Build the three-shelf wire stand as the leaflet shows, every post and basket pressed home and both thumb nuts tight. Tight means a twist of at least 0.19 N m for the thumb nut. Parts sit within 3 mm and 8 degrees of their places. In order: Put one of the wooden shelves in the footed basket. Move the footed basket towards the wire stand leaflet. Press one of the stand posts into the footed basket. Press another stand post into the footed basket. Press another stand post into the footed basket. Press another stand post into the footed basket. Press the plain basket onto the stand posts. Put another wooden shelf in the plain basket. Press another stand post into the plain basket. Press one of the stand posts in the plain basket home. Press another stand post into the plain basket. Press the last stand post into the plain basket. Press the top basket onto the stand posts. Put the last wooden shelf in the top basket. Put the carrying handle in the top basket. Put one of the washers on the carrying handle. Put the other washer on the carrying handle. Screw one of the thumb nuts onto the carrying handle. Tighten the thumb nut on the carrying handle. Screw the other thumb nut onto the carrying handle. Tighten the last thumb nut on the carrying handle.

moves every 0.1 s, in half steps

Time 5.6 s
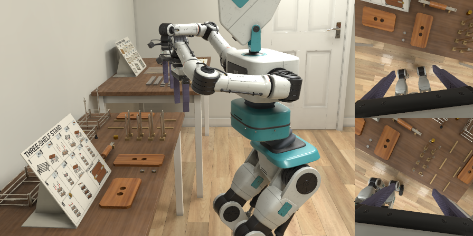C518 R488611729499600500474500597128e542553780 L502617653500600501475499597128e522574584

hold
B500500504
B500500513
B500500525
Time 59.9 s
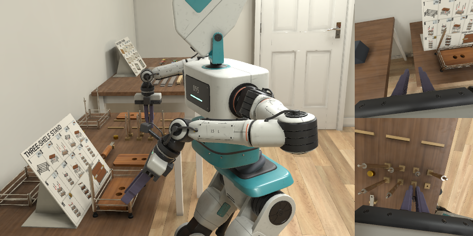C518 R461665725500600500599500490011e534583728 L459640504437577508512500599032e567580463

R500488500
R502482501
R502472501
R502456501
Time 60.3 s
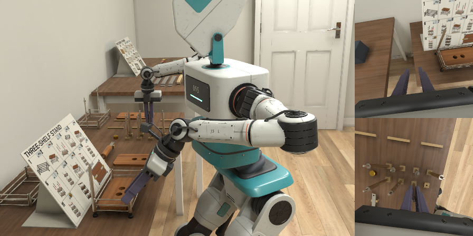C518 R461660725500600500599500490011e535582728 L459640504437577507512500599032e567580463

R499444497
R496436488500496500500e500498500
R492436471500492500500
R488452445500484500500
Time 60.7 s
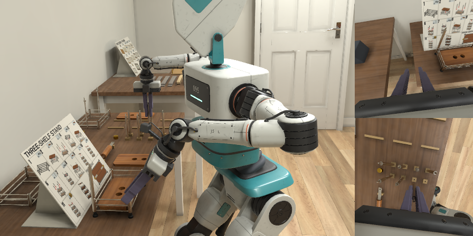C518 R460647722500600500600500492011e535581728 L459640505437577507511500599032e567580463

R481472422501478498500
R478486405499474497500
R478494401498472499500e443508511
R479494399497472501500 Le500500500
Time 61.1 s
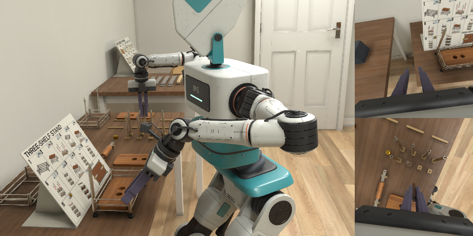C518 R456643703501600501599499511011e525581730 L459640504437577507511500599032e567579463

R478492401499472502500e429506504
R481492400498472499500
R482492398498472499500
R482494401498474499500
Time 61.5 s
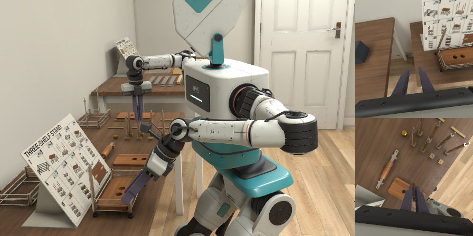C518 R452641681500600501595499532011e507582730 L459640504437577507511500599032e567580463

R485496400497474501500
R491496399499474502500
R493498399500474500500
R495498400498474499500
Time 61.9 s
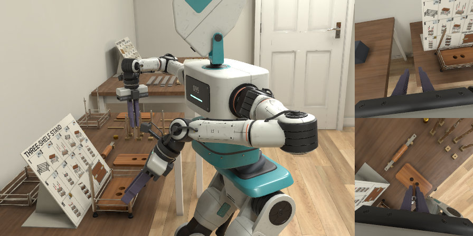C518 R449640659500600501587499550011e484585724 L459640504437577507511500599032e567580463

R496496402498474499500e404508446
R500496403497474501500 Le500500500
R503500402499476502500e412506430
R503502402500476500500 Le502506501
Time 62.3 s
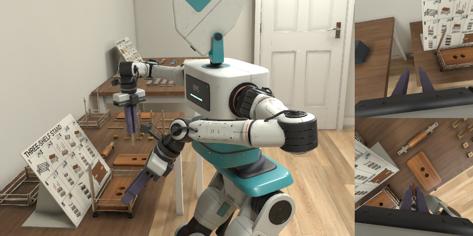C518 R449640638500600501576499565011e463588710 L459641504437577507511500599032e567579463

R502498400498476499500e423498413
R504498401498476499500 Le502508501
R505494399497476501500e440492405
R507500400499476502500
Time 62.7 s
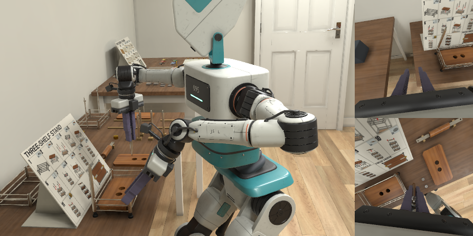C518 R450640616501600501562499578011e447589689 L459641505437577507511500599032e567580463

R503494398499476502500
R509498397498476499500e466484400
R509498397497476501500e476472404
R508500398497476501500 Le500502500
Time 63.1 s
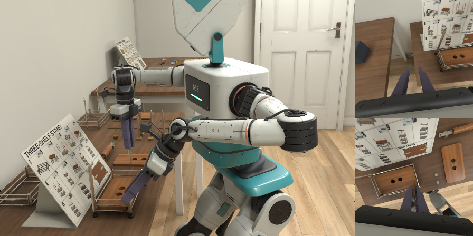C518 R451639594500600501547499588011e439585666 L459640504437577507512500599032e567579463

R506500397497476501500e491492402
R506500397497476501500
R506496397497476501500
R507498400499476502500
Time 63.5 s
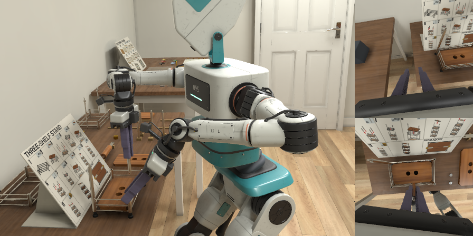C518 R453639572500600501530499595011e438583644 L459640504437577507511500599032e567580463

R507500400499478502500
R506502402497478501500
R503508410497478501500
R502518433497484501500
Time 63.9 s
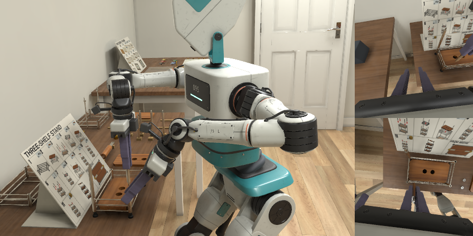C518 R454639551500600501514499599011e444582624 L459640504437577507511500599032e567580463

R501526458
R500524478497498501500
R501516491
hold
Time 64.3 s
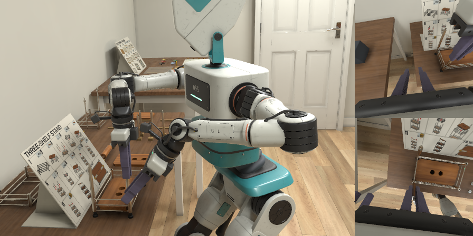C518 R455644545499600500511500599011e446584619 L459640504437577507512500599032e567580463

hold
hold
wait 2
R500504500
R500508500
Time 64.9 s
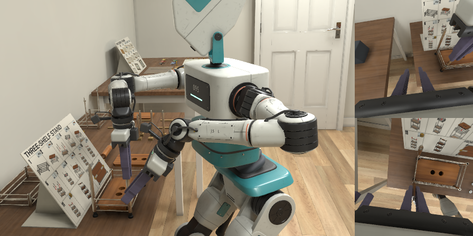C518 R455644545499600500511500599011e446584619 L459640504437577508512500599032e567580463

R500510500
R500512500
R500512500
R500512500
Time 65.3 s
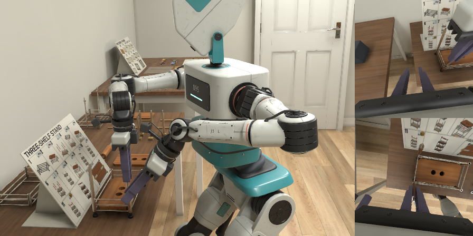C518 R455647545500600500511500599011e446586619 L459640504437577508512500599032e567580463

R499510502
R499510502
R498508499
R499508497
